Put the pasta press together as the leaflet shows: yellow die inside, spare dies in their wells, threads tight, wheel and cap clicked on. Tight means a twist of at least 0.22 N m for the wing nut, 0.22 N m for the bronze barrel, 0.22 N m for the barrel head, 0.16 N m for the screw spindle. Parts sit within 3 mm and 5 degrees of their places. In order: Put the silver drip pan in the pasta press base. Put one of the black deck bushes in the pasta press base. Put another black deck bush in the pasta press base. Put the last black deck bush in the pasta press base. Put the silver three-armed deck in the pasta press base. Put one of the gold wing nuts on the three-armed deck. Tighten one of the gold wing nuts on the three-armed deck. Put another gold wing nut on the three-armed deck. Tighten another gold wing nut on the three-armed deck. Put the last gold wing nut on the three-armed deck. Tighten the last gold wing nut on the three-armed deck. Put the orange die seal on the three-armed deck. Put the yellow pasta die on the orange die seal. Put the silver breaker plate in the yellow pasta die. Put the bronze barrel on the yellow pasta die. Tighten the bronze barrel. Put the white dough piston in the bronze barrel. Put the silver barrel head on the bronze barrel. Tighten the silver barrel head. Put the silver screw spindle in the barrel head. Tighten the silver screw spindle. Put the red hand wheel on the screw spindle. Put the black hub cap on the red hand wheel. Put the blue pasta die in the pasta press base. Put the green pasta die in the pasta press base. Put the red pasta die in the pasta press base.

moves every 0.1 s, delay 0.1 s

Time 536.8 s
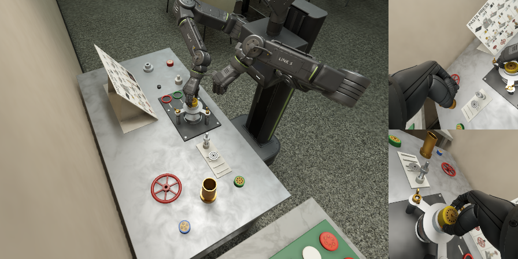C554 R498696439500600500448500415039t513515604i520566605m505566605r491536547l482535543e488624526 L523645400499600500594501534000t518463567i515461604m505463562r492466555l481467550e611613371

R500499503
hold
R501501502
R501502502
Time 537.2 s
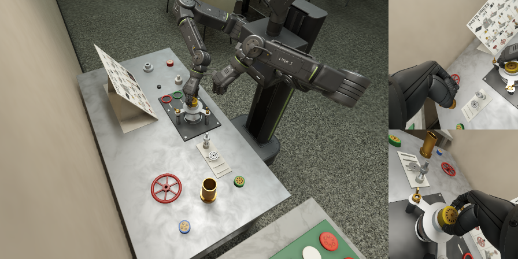C554 R498696440500600500448500415039t513515604i520566605m505566605r491536547l482535543e488624526 L523645400499600500594501534000t518463567i515461604m505463562r492466555l481467550e611613371

R501503501
R501503501
R501503501
hold
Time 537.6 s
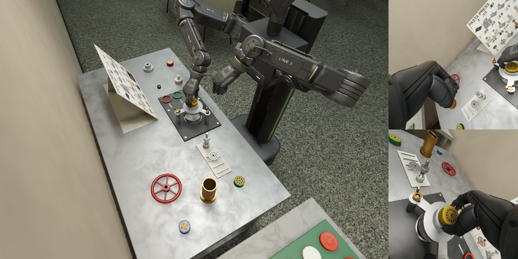C554 R498697440500600500448500415039t513515604i520566605m505566605r491536547l482535543e487625526 L523645400499600500594501534000t518463567i515461604m505463562r492466555l481467550e611613371

R501502501
R501503501
R501503501
R501503501
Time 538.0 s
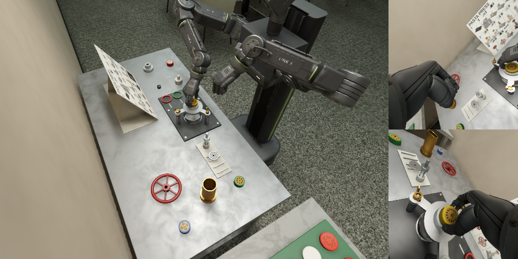C554 R498699440500600500448500415039t513515604i520566605m505566605r491536547l482535543e487626526 L523645400499600500594501534000t518463567i515461604m505463562r492466555l481467550e611613371

R501502501
R501502501t501517497i499491499m500490498
R501503501
R501499501i499490499
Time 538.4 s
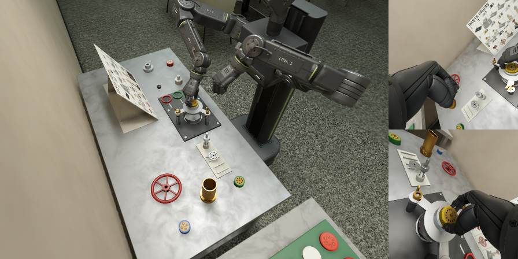C554 R498699440500600499448499415034t512518604i520564605m505564605r491536547l481535543e487626526 L523645400499600500594501534000t518463567i515461604m505463562r492466555l481467550e611613371

Rt502517496m500489498
Ri499490498m500489497
Rt502518495i499489498m500489497
hold
Ri499490498
Rt502513497i500493499m500492498
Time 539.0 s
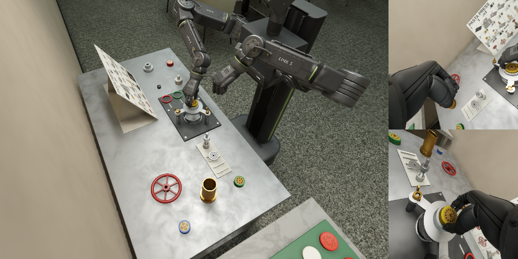C554 R498699440500600500448500415033t511519604i520564605m505564605r491536547l482535543e487626526 L523645400499600500594501534000t518463567i515461604m505463562r492466555l481467550e611613371

R502500501t501504500i500498500m500498500
Rt500499500i500501500m500501500
Rt500499500i500501500m500502500
Rt500497500i500502500m500503500
Rt501494500i500504500m500504500r500499502l500499501
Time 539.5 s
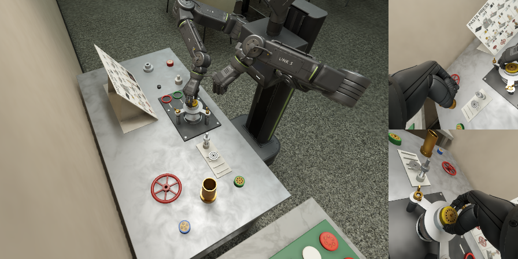C554 R498699440500600500448500415037t511517604i520566606m505566606r491536547l482535543e487626526 L524645400499600500594501534000t518463567i515461604m505463562r492466555l481467550e611613371

Rt501490500i500508500m500508500r500499504l500499503
Rt501490500i500507500m500508500r500499504l501498505
Rm500505500r500499505l501498505
Rr500499504l501499504
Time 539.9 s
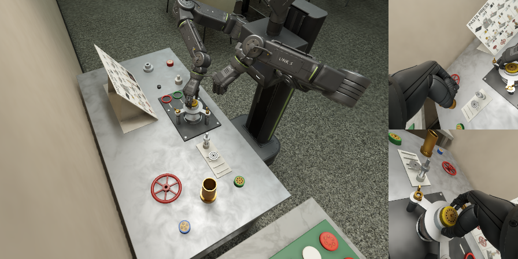C554 R498699440500600500448500415055t512506605i520574606m505574606r492535551l482533546e487626526 L523645400499600500594501534000t518463567i515461604m505463562r492466555l481467550e611613371

Rr500500502l500500501
Rr500500502l500500501
R500498501l500500501
R500495501
R500491501
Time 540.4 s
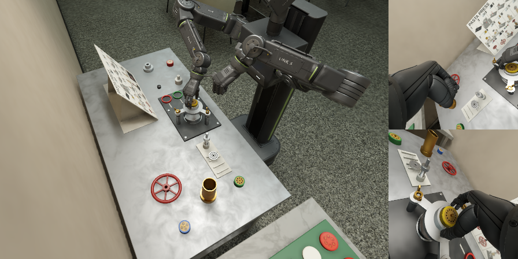C554 R498699440500600500448500415059t512504605i520575606m505575606r492534555l482533549e487626526 L523645400499600500594501534000t518463567i515461604m505463562r492466555l481467550e611613371

R500485501
R500481500
R501479500
R501480500
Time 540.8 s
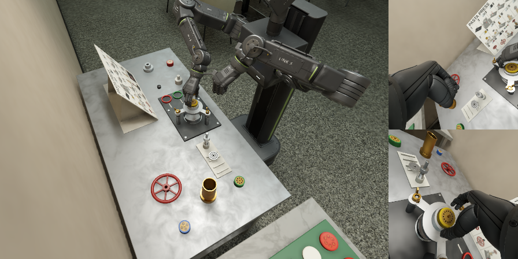C554 R498695440500600500448500415059t512504605i520575606m505575606r492534555l482533550e488624527 L523645400499600500594501534000t518463567i515461604m505463562r492466555l481467550e611613371

R501484500
R501488501
hold
R501496501
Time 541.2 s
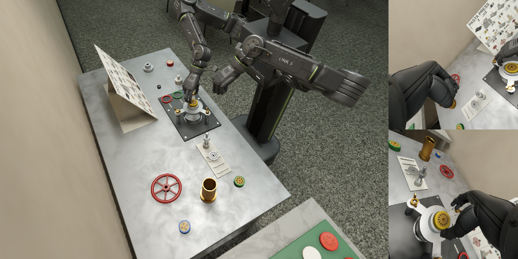C554 R498689440500600500448500415059t512504605i520575606m505575606r492534555l482533550e489621528 L523645400499600500594501534000t518463567i515461604m505463562r492466555l481467550e611613371

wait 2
R500499501
hold
Lt500500502i499496501m500500501
Lt499503517i499483504m500499512
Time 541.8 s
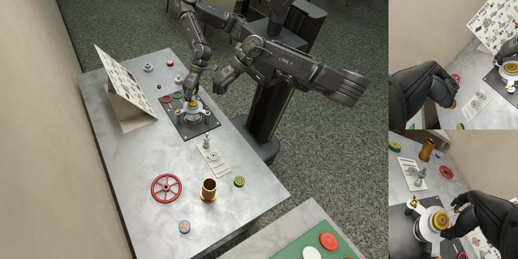C554 R498689440500600500448500415059t512504605i520575606m505575606r492534555l482533550e489621529 L523645400499600500594501534000t518463567i515461604m505463562r492466555l481467550e611613371

Lt497518533i500467503m499486531
Lt495538534i504460501m500466540
Lt496542521i504469498m501456530l501500500
Lt498531505i505477496m501464513
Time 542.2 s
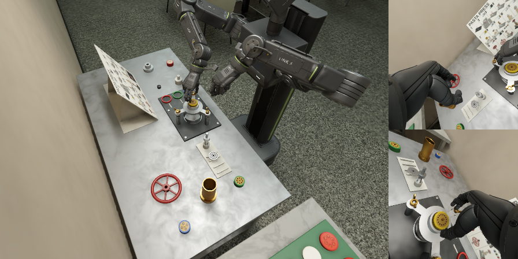C554 R498689440500600500448500415059t512504605i520575606m505575606r492534555l482533550e489621529 L523645400499600500594501534039t514486604i516427608m504443600r492466555l481467550e611613371

Lt499516498m501476502
Lm500488499
hold
Lt500499500i501501500m500500499
